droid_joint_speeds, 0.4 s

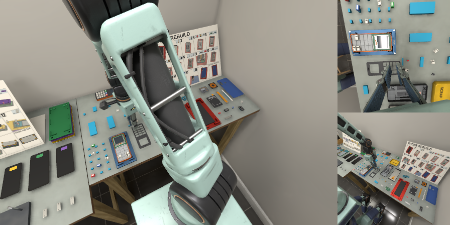R joints -24 26 -17 122 14 33 74, 427 66 58, 0 0 -100, 98 21 0, 19. Torso joints 330. Base. Camera -13 101 660, 55 -28 -78, -45 -89 0

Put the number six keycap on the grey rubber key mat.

[-0.02, 0.11, -0.16, -0.17, 0.14, 0.11, 0.43, 0.86, 0.000, 0.000, 0.000, 0.000]
